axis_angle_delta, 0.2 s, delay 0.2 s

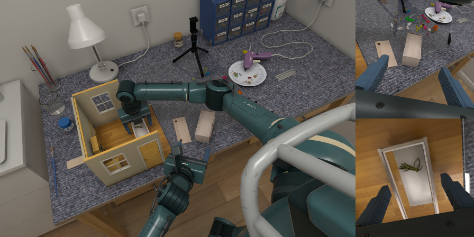R 581 -336 46, 1 1 -100, -72 -70 -1, 80. L 321 -252 165, 8 -90 -44, -100 -8 0, 80. Camera 198 72 810, 27 -52 -81, -93 -36 -7

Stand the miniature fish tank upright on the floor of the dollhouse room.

right position: -0.5 -0.4 3.7; rotation: -0.04 -0.14 -0.99 0.3
left position: 0.0 0.0 0.0
